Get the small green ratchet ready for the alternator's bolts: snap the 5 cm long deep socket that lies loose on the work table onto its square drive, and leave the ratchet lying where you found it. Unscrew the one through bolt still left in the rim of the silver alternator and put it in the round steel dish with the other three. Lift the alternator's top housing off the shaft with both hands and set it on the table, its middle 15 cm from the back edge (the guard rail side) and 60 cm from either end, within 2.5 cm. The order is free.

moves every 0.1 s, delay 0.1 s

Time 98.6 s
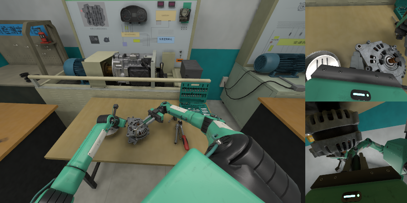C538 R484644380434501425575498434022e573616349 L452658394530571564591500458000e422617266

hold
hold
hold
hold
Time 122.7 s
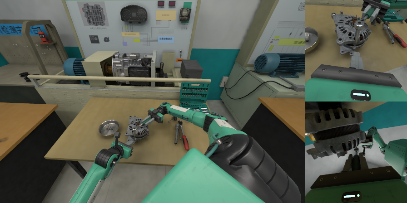C538 R483644378428500430570500428021e580613348 L468660352535557574591500457000e417646225

R509499487500519501500
R508499487500520500500
R506498488500519499500
R505499488500519500500e534491478
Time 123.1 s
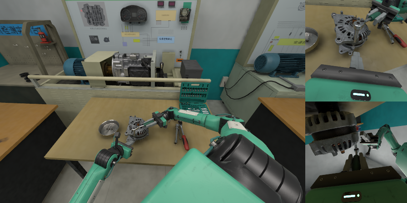C538 R486644374411500455545500411021e598609339 L468660352535557574590500457000e416646226

R504499487500519500500e531493477
R504499487500519500500
R503498487501519500500
R502498486501519500500
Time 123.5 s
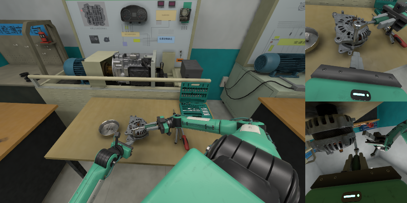C538 R488644369402500479521500402021e608606332 L468660352535557574590500457000e416646226

R500499487500518500500
R500499487500518500500
R499499487500519500500
R498499487500519500500
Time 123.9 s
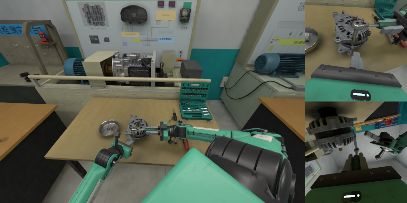C538 R488644364400501508492500400021e617608318 L468660353535557574590500457000e416646226

R497499487501519501500
R496500488501519501500
R495499489500519500500
R495499489500519500500
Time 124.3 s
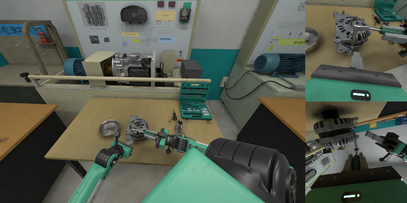C538 R487644359407500537463500407021e617623295 L468660353535557574590500457000e416646227

R494499489501520500500
R494499491501517500500
R498499499501504500500
R504499507501489500500
